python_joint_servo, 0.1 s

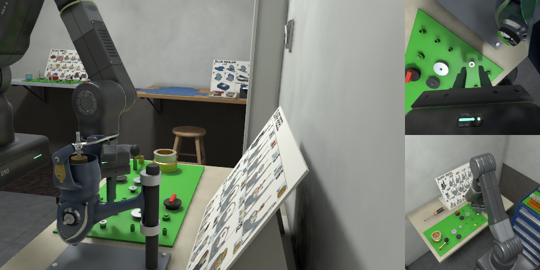R joints 13 49 102 -1 29 37, 458 -158 43, 0 0 -100, -76 -65 1, 28. Torso joints 471. Base. Camera 747 -768 373, -13 96 -25, 99 15 5
arm.servo_j([0.223, 0.853, 1.783, -0.010, 0.507, 0.643])
arm.gripper.move(0.028)
torso.move(0.471)
base.move(0.000, 0.000, 0.000)

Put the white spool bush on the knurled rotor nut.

arm.servo_j([0.222, 0.882, 1.779, -0.010, 0.481, 0.645])
